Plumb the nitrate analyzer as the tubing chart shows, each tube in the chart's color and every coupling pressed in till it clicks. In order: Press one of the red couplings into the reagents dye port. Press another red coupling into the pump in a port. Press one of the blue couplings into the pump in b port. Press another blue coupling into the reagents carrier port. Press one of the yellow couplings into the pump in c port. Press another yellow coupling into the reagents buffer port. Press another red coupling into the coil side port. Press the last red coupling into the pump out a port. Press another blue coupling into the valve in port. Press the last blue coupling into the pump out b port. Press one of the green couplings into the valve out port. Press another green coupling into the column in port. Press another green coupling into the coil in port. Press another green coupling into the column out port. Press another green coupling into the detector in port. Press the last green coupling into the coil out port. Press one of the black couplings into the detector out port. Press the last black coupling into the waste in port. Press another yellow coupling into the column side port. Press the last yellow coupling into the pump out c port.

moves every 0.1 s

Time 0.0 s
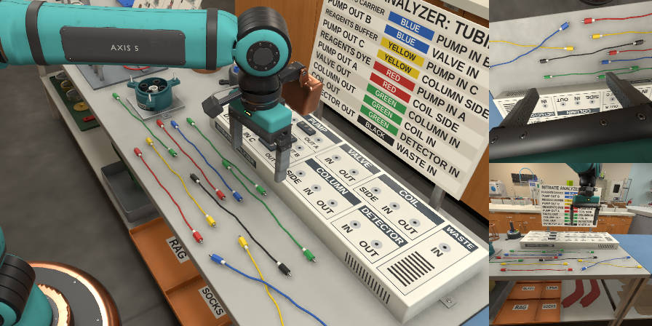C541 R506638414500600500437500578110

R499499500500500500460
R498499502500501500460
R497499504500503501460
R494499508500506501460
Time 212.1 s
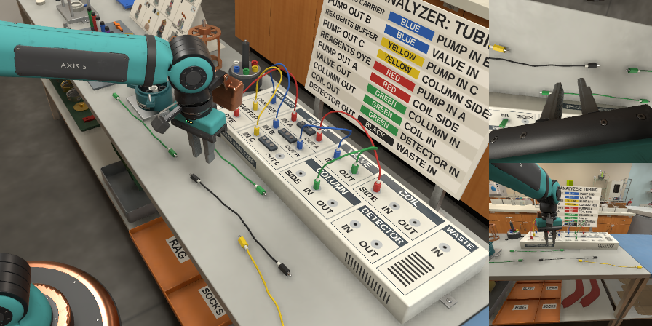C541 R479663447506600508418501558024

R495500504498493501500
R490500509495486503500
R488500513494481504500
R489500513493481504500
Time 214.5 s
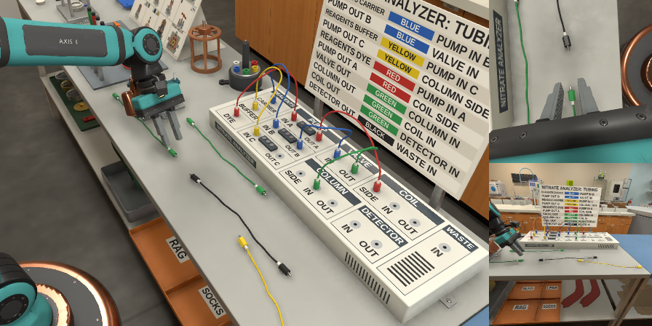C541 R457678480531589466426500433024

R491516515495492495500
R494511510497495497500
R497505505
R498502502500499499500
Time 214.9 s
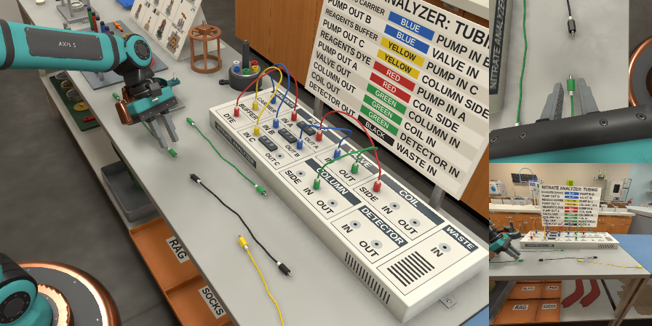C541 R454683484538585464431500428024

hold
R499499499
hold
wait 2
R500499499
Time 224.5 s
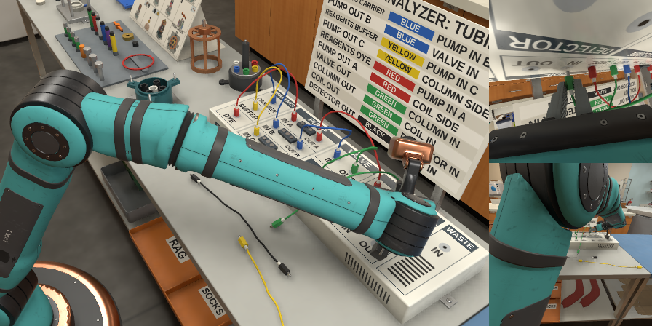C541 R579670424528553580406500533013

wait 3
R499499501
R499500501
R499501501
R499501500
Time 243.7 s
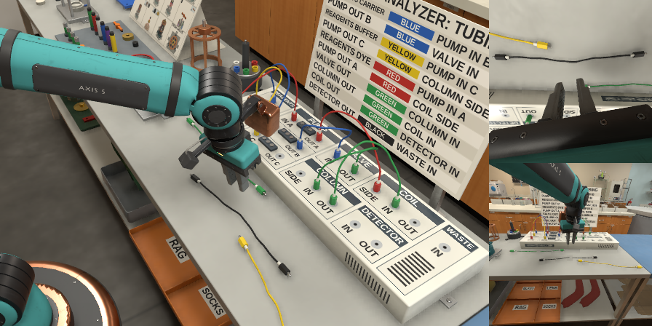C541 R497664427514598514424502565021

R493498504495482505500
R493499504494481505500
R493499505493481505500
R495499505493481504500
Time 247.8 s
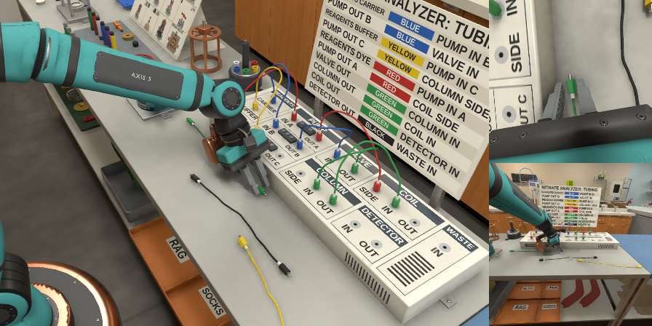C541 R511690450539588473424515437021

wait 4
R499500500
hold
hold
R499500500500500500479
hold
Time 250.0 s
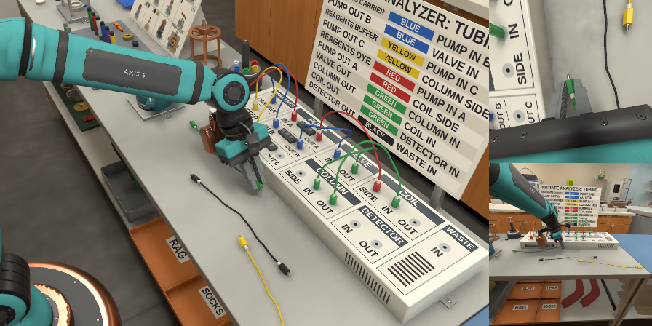C541 R508680443529594480421511439013

R490480461510508513500
R491485457510510512500
R492487455511511512500
R493488454511512511500
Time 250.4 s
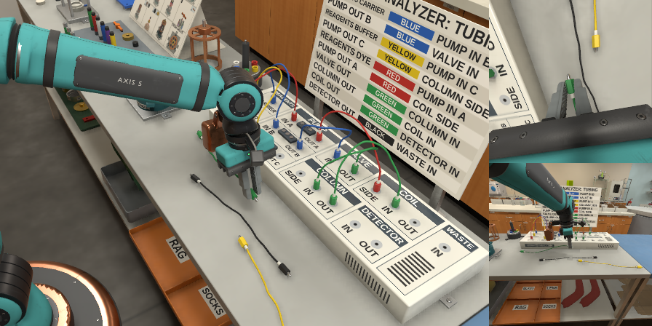C541 R505674428512599491414506450013

R496488454511513511500
R500489458511513510500
R504491462512513509500
R509492469513512507500
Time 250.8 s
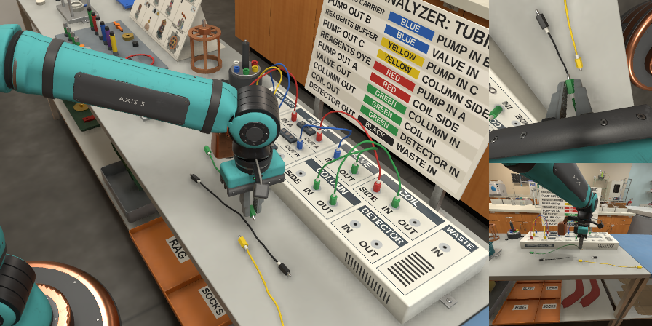C541 R505671413499600506406501465013

R512492474514512506500
R515492477515512505500
R515493478515512504500
R515493480515512503500
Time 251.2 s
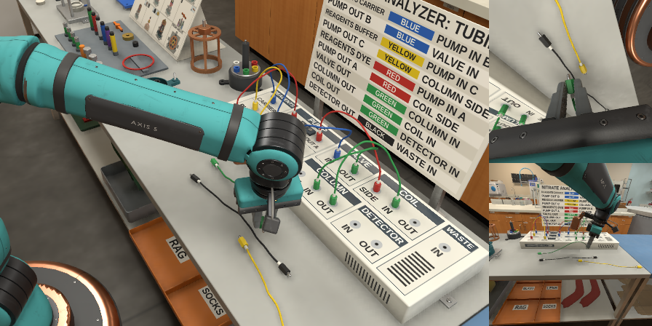C541 R510668403494597525402499480013

R514492482515512502500
R513493484516512502500
R513494484516512501500
R512494486516513500500
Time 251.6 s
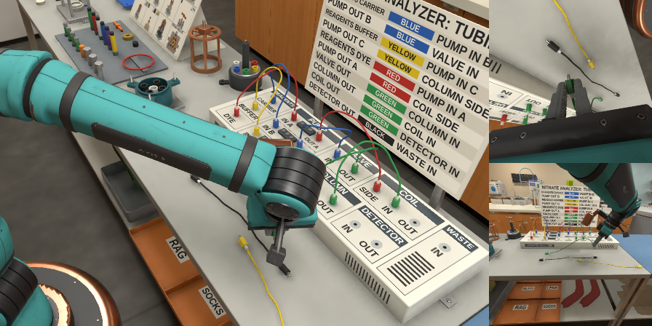C541 R515666397497590544400499495013

R511495487515513499500
R512495490515513498500
R514495494515513497500
R521496502515513496500
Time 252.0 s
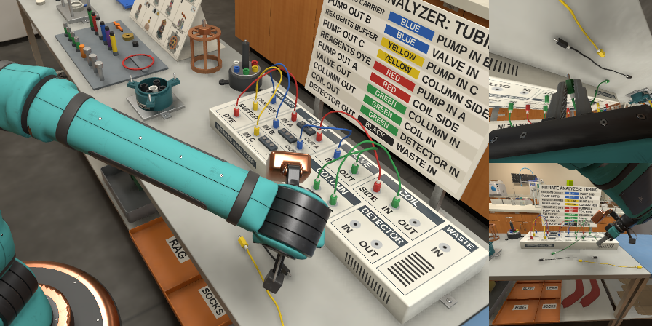C541 R520665393507579561401500512013

R529496511515513496500
R537496519515513496500
R542495523515513496500
R544494525514512495500
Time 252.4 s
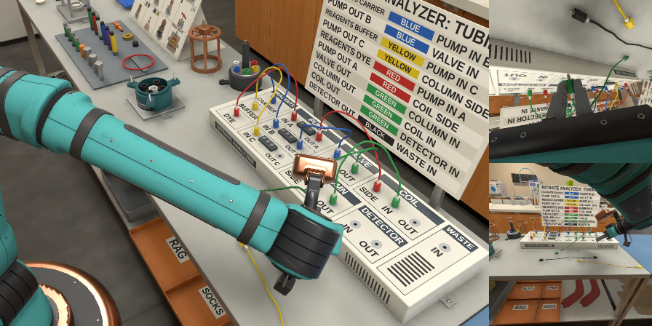C541 R533664398521566572404500528013

R545495525514511495500
R543498525514510495500
R541503524513509495500
R533508519510508495500
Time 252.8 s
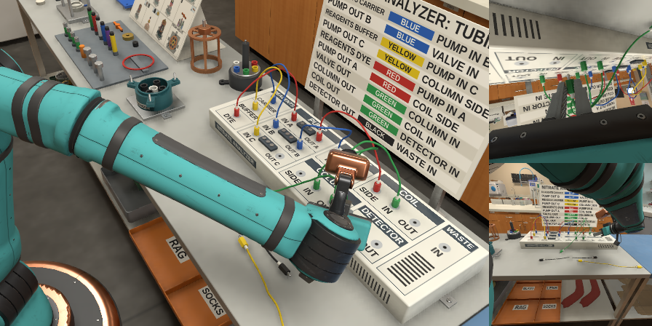C541 R549664407534552579408499540013

R525513513507506496500
R513514508
R505513504
R500508501
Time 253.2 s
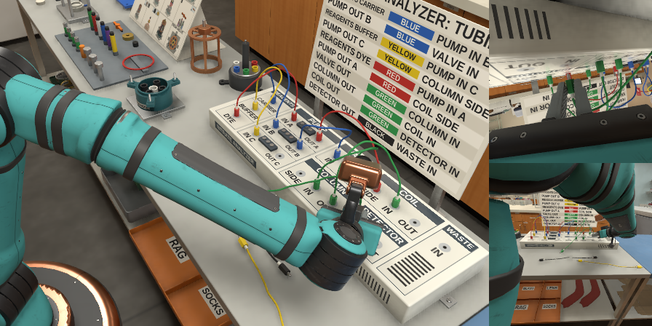C541 R556669411540546580410500544013

hold
hold
hold
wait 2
R498498501
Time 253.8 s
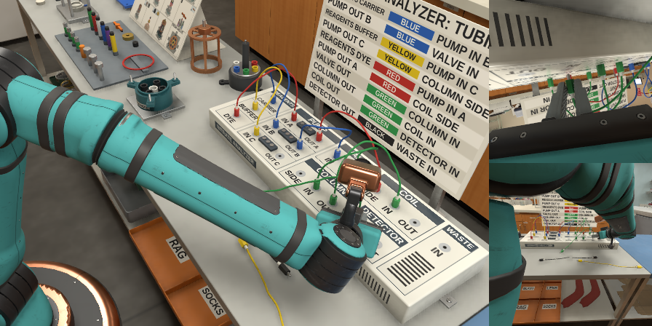C541 R556671411540546580410500545013

hold
hold
R499498500
hold
hold
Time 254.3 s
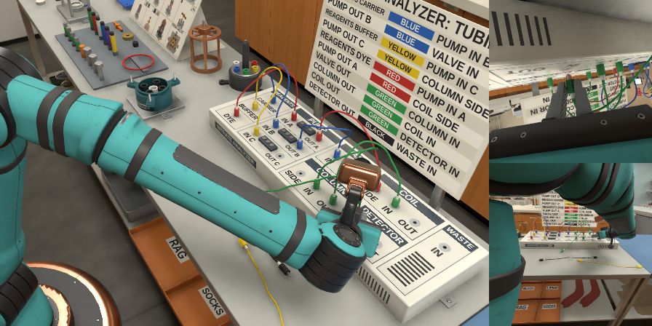C541 R556670411540546580410500544013

hold
R500499500
R500502500
R500505500
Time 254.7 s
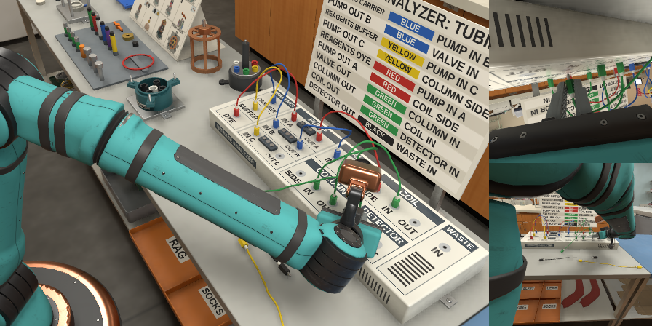C541 R556671411540546580410500544013

R499506500
R499505500
R499504500
R498504500
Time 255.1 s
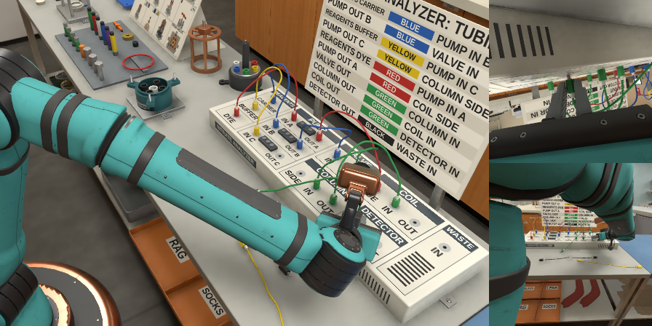C541 R556673411539545580410500544013

R500505500
R500505500
R500506500
R500507500
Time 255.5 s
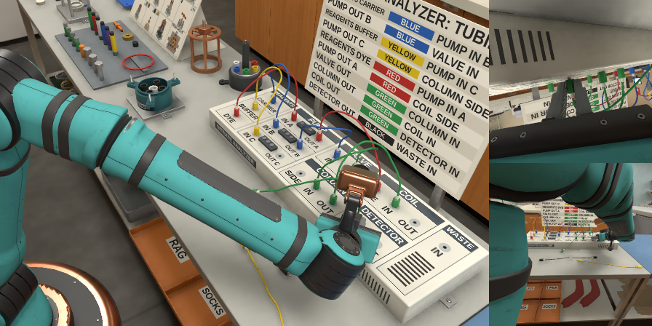C541 R556674411539545580410500544013

R500508499
R500507499
hold
R500507499
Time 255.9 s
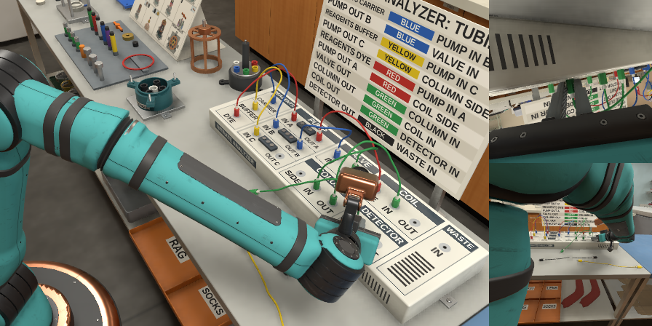C541 R556675411540544581410500544013

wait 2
R500505499
R500504499
R500502499
R500501499
hold
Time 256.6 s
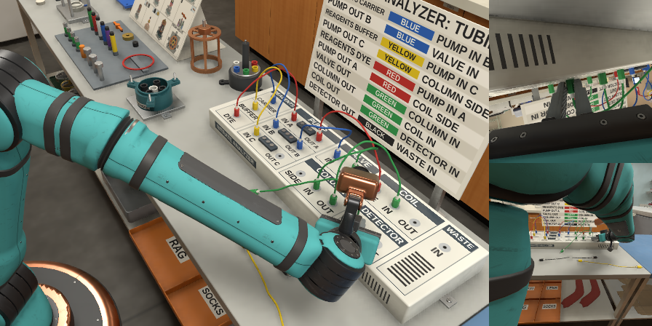C541 R556675411539545581410500544013

R500500500
hold
hold
R500499500
R500498499
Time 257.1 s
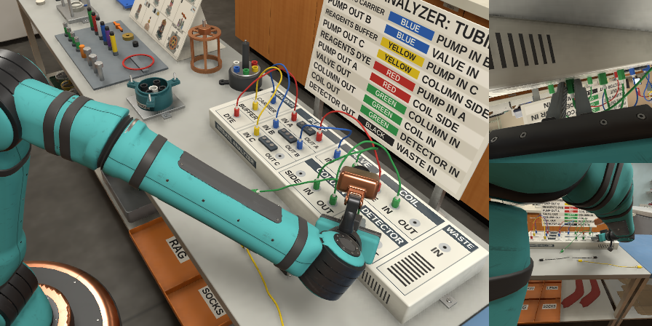C541 R556675411539545580410500544013

hold
hold
R500498499500500499515
R500498499500500499507
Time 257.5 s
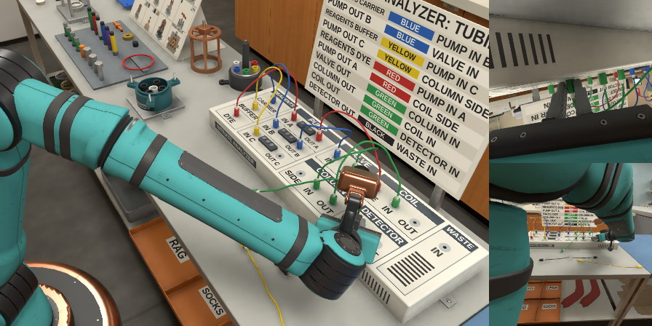C541 R556675411539546580410500544014

R500499499
hold
hold
hold
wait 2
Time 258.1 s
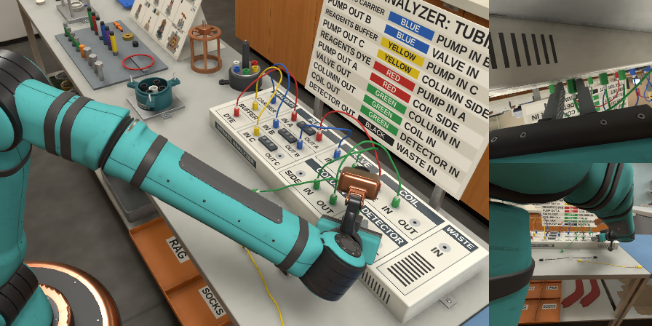C541 R556675411539545580410500544020

R498497498500500500504
R497495496
R495491492
R494489489
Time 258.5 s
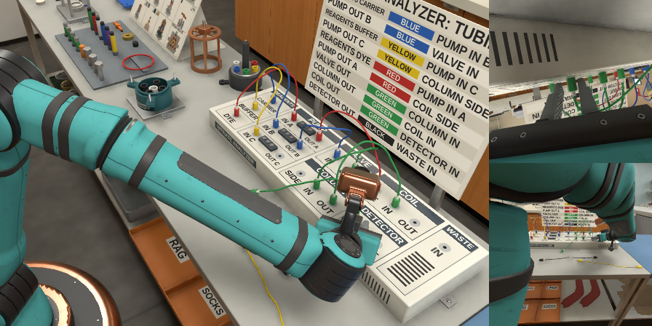C541 R556674409539545580410500544024

R492488487
R492488488
R493490490
R495492493
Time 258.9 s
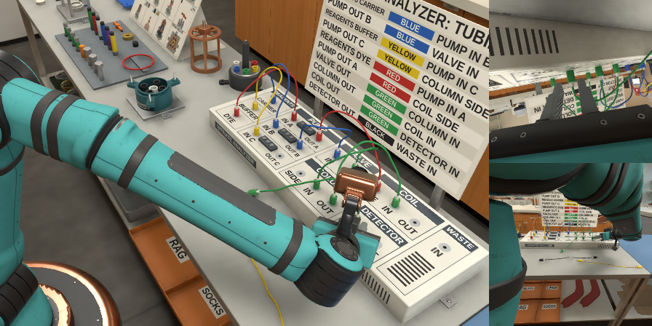C541 R553670405539545580410500544024

hold
R498497499
hold
hold
R495497498499502500506
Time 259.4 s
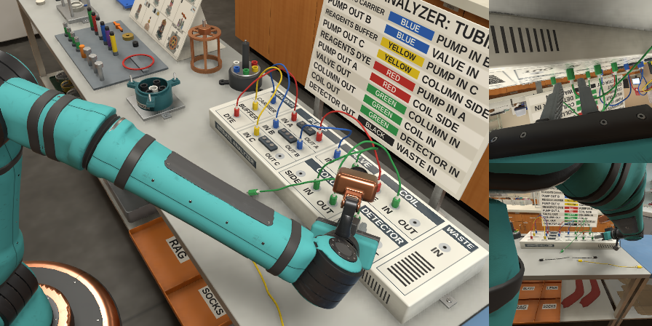C541 R553669404539546580410500544024

R492496495498504501500
R486494492495506502500
R481494489493507504500
R475493488491510505500
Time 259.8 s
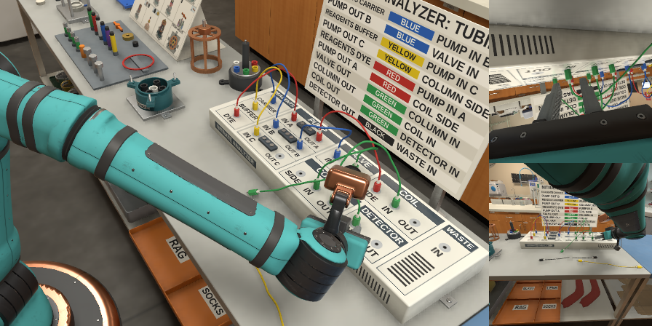C541 R548668401543552574414500551030

R471492487490512506500
R468492487490514506500
R467491487489515507500
R468492489489516508500
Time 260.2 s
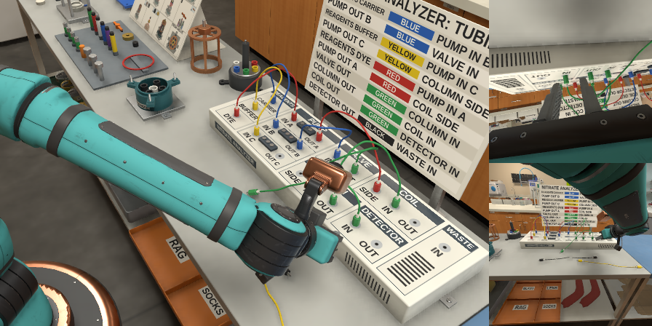C541 R537665396550564558424500565030

R471493493490516508500
R475495500491516509500
R479498506493516510500
R483499511494517510500
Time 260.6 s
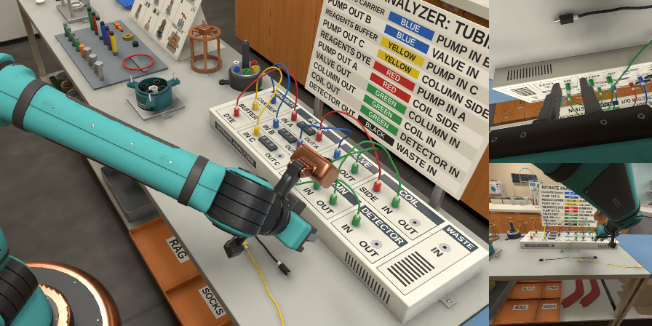C541 R528664396552575540439499579030

R485499513495517510500
R486499514495517510500
R485500514495517510500
R484500514495517510500
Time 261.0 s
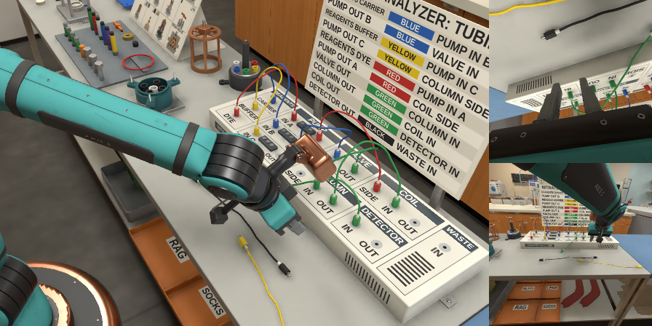C541 R523665402549584524458498591030

R483498514496517510500
R484498515497517510500
R484498515497517510500
R483499516497517510500
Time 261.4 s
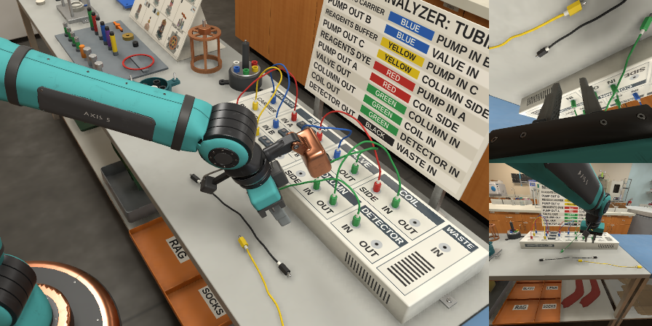C541 R518665407541590511479498598030

R482499516497517510500
R481500518497517511500
R481500519498517511500
R481501519498517511500
